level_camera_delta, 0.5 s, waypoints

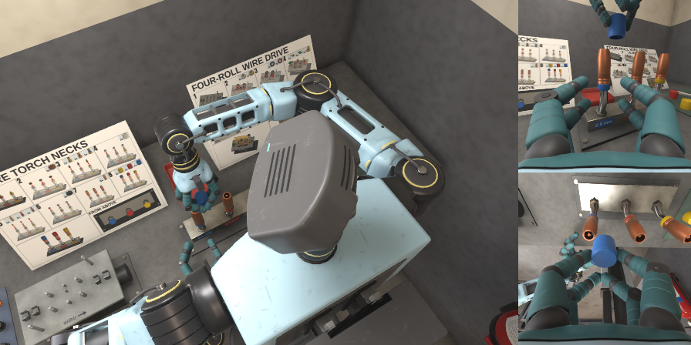R -150 833 403, 15 96 -22, 85 -1 52, 27, tips 19 -22 130, 19 22 131, -19 0 128, -19 -11 129. L -174 959 336, -11 -22 97, 99 0 11, 42, tips 19 29 131, 19 -30 132, -19 -29 131, -19 29 131. Base. Camera 1079, -2 86 50, 100 2 0

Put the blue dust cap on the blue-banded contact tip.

R474518487500503502485t500509497i500484495m500492495r500508496 L501500500499500499499t500500500i500500500m500500500r500500500 B500500500
